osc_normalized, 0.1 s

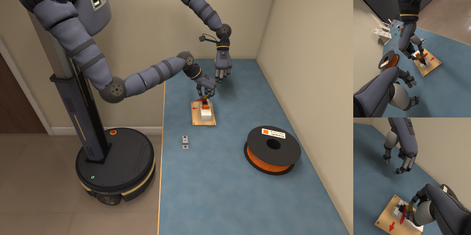R 565 -39 87, 0 0 -100, 98 17 0, 8, tips 17 31 125, 15 62 126, 7 45 70, -10 41 61, -22 41 56. L 619 93 102, 0 0 -100, -11 99 0, 26, tips 15 -27 125, 24 -67 126, 7 -68 125, -10 -40 66, -22 -39 59. Base. Camera 533 -863 729, -9 72 -69, 99 13 1

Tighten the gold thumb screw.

[0.000, 0.000, 0.000, 0.000, 0.000, 0.000, 0.77, -0.025, 0.001, 0.002, 0.025, 0.005, 0.000, 0.000, 0.000, 0.000, 0.000, 0.000, 0.000, 0.000, 0.000, 0.000, 0.000, 0.000, 0.000, 0.000, 0.000, 0.000, 0.46, 0.000, 0.000, 0.000, 0.000, 0.000, 0.000, 0.000, 0.000, 0.000, 0.000, 0.000, 0.000, 0.000, 0.000, 0.000, 0.000, 0.000, 0.000]
